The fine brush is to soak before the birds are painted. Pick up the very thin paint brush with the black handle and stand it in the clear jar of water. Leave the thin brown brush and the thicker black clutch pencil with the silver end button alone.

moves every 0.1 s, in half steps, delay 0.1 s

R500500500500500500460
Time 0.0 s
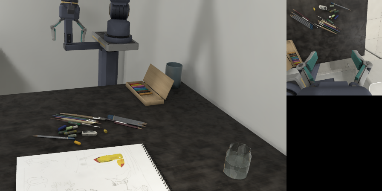C523 R429586573498599483404493472096e470486628

R504510494499496498460
R510524486497488497460
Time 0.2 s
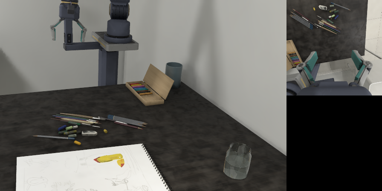C523 R429586572498598483404493471096e470486628

R518542477496478493500
R524556471495470491460
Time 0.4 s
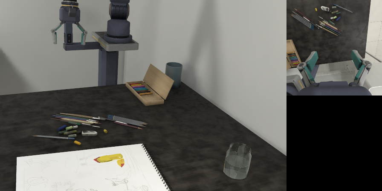C523 R431589570501598482406495465092e470486625

R527564466492464490460
R528566463492464490460
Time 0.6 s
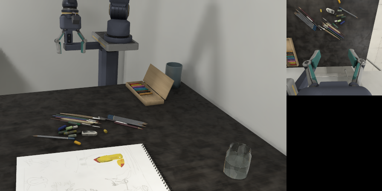C523 R433594568506598481410497457081e468488618

R528566463492464490460
R530566463492464490460
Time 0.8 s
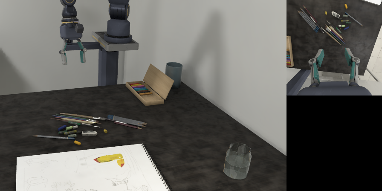C523 R437604563514597480418500442058e465492611

R530566463492464490460
R530566463492464488468
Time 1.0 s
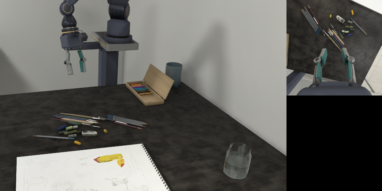C523 R440611559521596480427501431040e461496604

R529566465492464488500
R529566465492464490500
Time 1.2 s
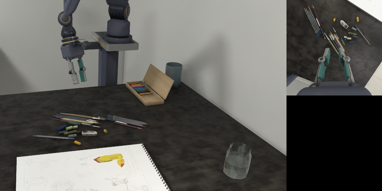C523 R443619555528594481438502422022e457501597

R528566463492464490500
R528566463492464490500
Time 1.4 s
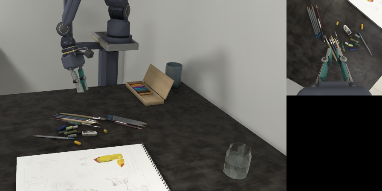C523 R447626551534592483449503414012e453508591

R529564465492466490500
R529564465492466490500
